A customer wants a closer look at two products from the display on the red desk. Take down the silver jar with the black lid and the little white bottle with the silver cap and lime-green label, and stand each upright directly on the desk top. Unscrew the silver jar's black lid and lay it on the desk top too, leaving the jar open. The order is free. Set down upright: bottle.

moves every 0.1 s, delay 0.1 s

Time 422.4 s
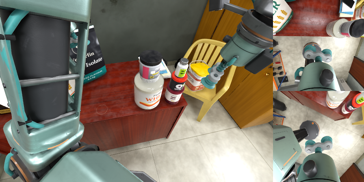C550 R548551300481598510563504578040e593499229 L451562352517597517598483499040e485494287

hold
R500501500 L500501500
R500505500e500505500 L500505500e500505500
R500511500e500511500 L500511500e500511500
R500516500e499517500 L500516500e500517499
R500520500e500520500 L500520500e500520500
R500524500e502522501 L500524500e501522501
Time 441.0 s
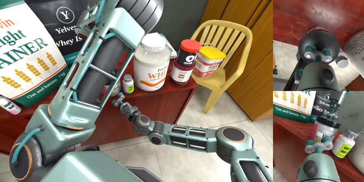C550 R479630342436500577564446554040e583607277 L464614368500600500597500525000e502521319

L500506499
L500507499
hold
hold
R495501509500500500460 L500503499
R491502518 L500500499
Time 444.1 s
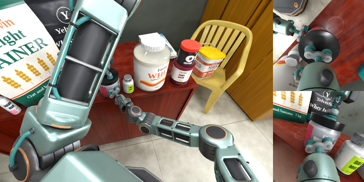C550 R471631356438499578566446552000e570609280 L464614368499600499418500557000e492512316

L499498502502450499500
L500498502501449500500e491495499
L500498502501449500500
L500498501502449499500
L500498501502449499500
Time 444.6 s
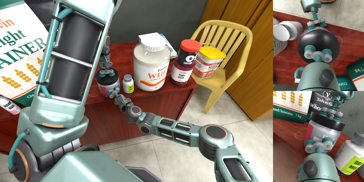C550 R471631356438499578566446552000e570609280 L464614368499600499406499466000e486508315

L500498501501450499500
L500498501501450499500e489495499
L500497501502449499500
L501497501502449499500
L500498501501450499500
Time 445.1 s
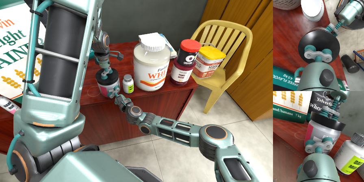C550 R472631356438499578566446552000e570609280 L464614368499600499474499404000e480505315

L500498501501450499500
L501497501501449499500e488495499
L501497501502450499500
L501498501502450499500
L501498501501453499500
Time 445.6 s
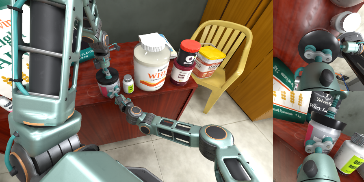C550 R472631356438499578566446552000e570609280 L464613368500600500563500422000e472502315

L500497501500471500500
L501496501500490500500
L501495501
L500495501
hold
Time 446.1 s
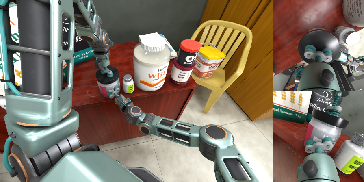C550 R472631356438500578566446552000e570609280 L464611368500600500581499441000e470501313

hold
L500499501500500500500
hold
L500498500
L500492500
R499500499500497500530 L499485503
L497485513
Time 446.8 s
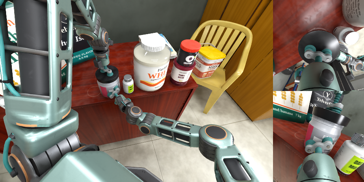C550 R471631355438499578566446552000e570609280 L464609368500600500581500442000e469499311

L495491525
L492497538
L491499548
L490500551
R501500499 L490502550
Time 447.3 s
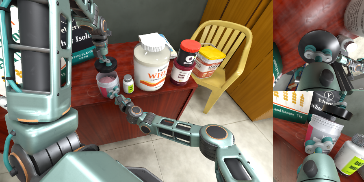C550 R471631355436500577565446554040e570608280 L460605387500600499581499441000e464507323

R505499494 L491509546
R509497489 L492520541
R515496482e523500496 L495536526
R520494476499500499500e530498494 L498548510e503529521
R522489474497500497500 L501550501e506526518
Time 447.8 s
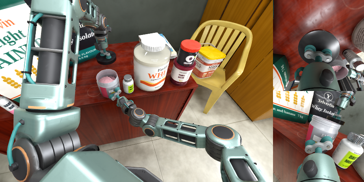C550 R477630349436500577565446554040e580607278 L456617407500600499581499441000e461524339

R522486475495500495500 L501547499e504525516
R519484477491500493500 L500538500e501521512
R517480479488500491500 L500527500e501515508
R516478481487500489500 L500517499e501510505
R515479482487500488500 L500510499e500506503
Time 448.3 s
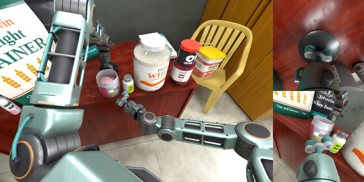C550 R487621336437520576558448562040e596590277 L456637407500600499581500441000e462535345

R514479484487499489500 L500508500e500505503
R513479485487500489500 L499508500e499504502
R513480485487500489500 Le500503501
R513482486488500489500 L500503500
R510486491491501492500
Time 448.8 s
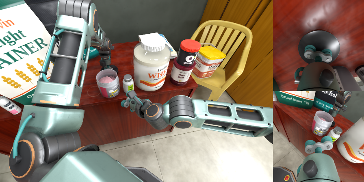C550 R495609327443547567548453574040e598565277 L456640407500600499581500441000e462536346

R506491495494501495500
R503496498496500497500
hold
hold
hold
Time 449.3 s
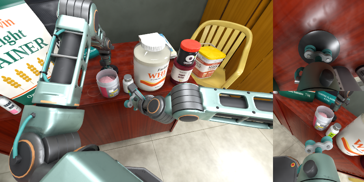C550 R497606324447556563545455577040e597558277 L456640407500600499581500441000e462536346

hold
hold
R500501502
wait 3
L500502500500500500530
hold
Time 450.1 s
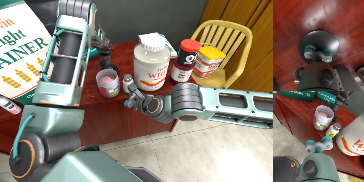C550 R497606325447556563545455577040e597559277 L456640407500600499581500441000e462536346

hold
hold
hold
hold
R500499500500500499500 L500496500
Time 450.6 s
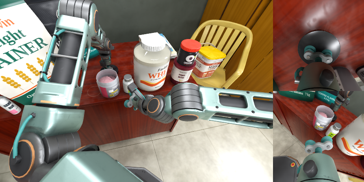C550 R497606325447556563545455577040e597559276 L456640407500600499581500441040e462536346

R500498500498501498500 L500489500
R500496500497500497500 L500478500
R500494499496500497500 L500467499501500500500
R500493499494500495500 L500458496504500500500
R500491499493500494500 L500454492507500500500e504463476
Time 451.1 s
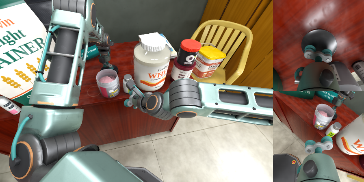C550 R497604325450562560543458580040e594552276 L456629406500600501581500441040e462526340

R500490499492500493500 L500455490511500500500e507461471
R501490500492501493500 L500459487514500500500e507461466
R501491500492501493500 L499462486516500500500e506464464
R500491500492500493500 L500462486516500500500e506467462
R500491500493500494500 L500463486515500500500e505471463
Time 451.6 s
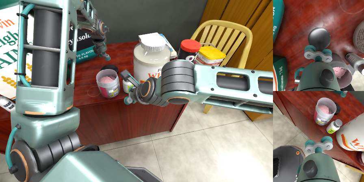C550 R497599325459576550539465585040e586542276 L456606400501597526581515443040e465506321

R500493500494500495500 L500466486515500500500e504475464
R500495500495500496500 L499472489512500500500e503481470
R499496500497500497500 L500480492508500500500
R500498500498500498500 L500489496505500500500
hold
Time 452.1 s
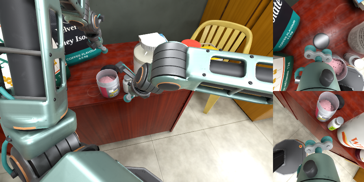C550 R497596325465583543536470588040e581538276 L456591394501588547581527448040e466497307

R500500500
hold
hold
hold
hold
R500500499 L501500501
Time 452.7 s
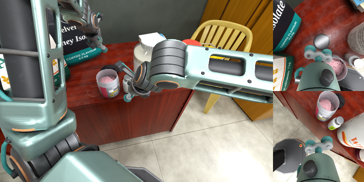C550 R497596325465584542536470589040e581538276 L456591394501588548581527448040e466497307

hold
hold
R501499500
hold
hold
hold
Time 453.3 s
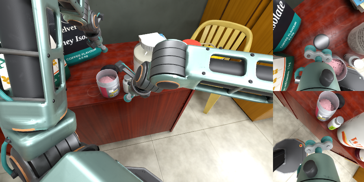C550 R497596324465584542536470589040e581537276 L456591395501588548581527448040e466497307

hold
hold
hold
hold
hold
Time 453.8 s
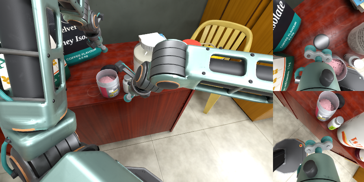C550 R497596324465584542536470589040e581537276 L456591395501588548581527448040e466497307

hold
hold
hold
hold
hold
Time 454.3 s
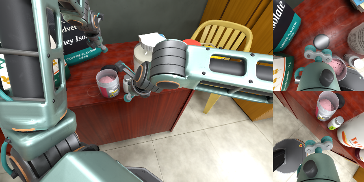C550 R497596324465584542536470589040e581537276 L456591395501588548581527448040e466497307

done
